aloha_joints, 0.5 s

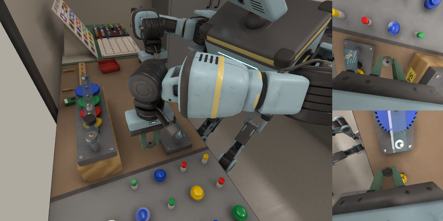R joints 127 63 -82 134 100 -97 -4, 377 -253 58, 0 0 -100, 97 -24 0, 26. L joints 138 8 -107 67 -70 84 128, 598 38 61, 0 0 -100, 96 -29 0, 26. Torso joints 334. Base. Camera 771 291 458, -50 -56 -66, -77 63 5
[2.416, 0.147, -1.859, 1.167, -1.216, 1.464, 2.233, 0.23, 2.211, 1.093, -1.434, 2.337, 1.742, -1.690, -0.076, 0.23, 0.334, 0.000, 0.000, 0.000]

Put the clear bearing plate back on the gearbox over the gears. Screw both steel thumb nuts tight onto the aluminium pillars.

[2.557, 0.303, -1.820, 1.494, -1.153, 1.499, 2.466, 0.13, 2.279, 0.999, -1.341, 2.232, 1.862, -1.796, -1.033, 0.13, 0.335, 0.000, 0.000, 0.000]
